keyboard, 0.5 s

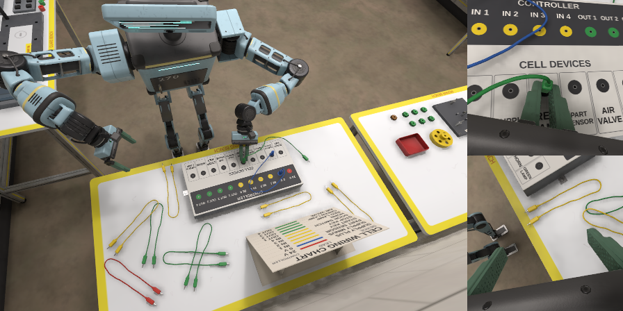R -337 842 431, 47 88 0, 0 0 -100, 110. L 112 984 504, 4 76 -65, -100 0 -5, 12. Base. Camera 1056, 6 88 46, 100 -7 0

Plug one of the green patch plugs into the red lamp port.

L> f5 x12
